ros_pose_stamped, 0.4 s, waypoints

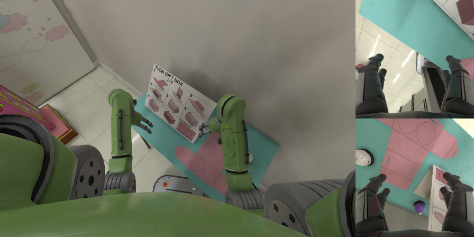R 371 -137 991, 0 1 -100, 2 100 1, 120, tips 18 -68 147, 18 68 147, -18 68 147, -18 -68 147. L 375 265 955, 0 0 -100, 0 -100 0, 126, tips 18 74 147, 18 -74 147, -18 -74 147, -18 74 147. Base. Camera 94 8 1660, 45 6 -89, 13 -99 0
right_pose: {position: {x: 0.3714, y: -0.1365, z: 0.9915}, orientation: {x: -0.010, y: -1.000, z: -0.004, w: 0.001}}
right_gripper: {position: 0.1197}
right_thumb: {thumb_x: 0.0184, thumb_y: -0.0679, thumb_z: 0.1468}
right_index: {index_x: 0.0184, index_y: 0.0678, index_z: 0.1470}
right_middle: {middle_x: -0.0184, middle_y: 0.0678, middle_z: 0.1470}
right_ring: {ring_x: -0.0184, ring_y: -0.0678, ring_z: 0.1470}
left_pose: {position: {x: 0.3748, y: 0.2645, z: 0.9553}, orientation: {x: 1.000, y: 0.000, z: -0.001, w: 0.000}}
left_gripper: {position: 0.1261}
left_thumb: {thumb_x: 0.0184, thumb_y: 0.0740, thumb_z: 0.1466}
left_index: {index_x: 0.0184, index_y: -0.0741, index_z: 0.1465}
left_middle: {middle_x: -0.0184, middle_y: -0.0741, middle_z: 0.1465}
left_ring: {ring_x: -0.0184, ring_y: 0.0741, ring_z: 0.1465}
base: {forward: 0.0000, left: 0.0000, turn_left: 0.000}

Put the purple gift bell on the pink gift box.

right_pose: {position: {x: 0.3997, y: -0.2102, z: 0.9763}, orientation: {x: -0.019, y: -1.000, z: 0.000, w: 0.001}}
right_gripper: {position: 0.1092}
right_thumb: {thumb_x: 0.0184, thumb_y: -0.0631, thumb_z: 0.1464}
right_index: {index_x: 0.0184, index_y: 0.0595, index_z: 0.1467}
right_middle: {middle_x: -0.0184, middle_y: 0.0595, middle_z: 0.1467}
right_ring: {ring_x: -0.0184, ring_y: -0.0595, ring_z: 0.1467}
left_pose: {position: {x: 0.3748, y: 0.2643, z: 0.9557}, orientation: {x: 1.000, y: 0.000, z: 0.000, w: 0.000}}
base: {forward: -0.0002, left: 0.0000, turn_left: 0.000}
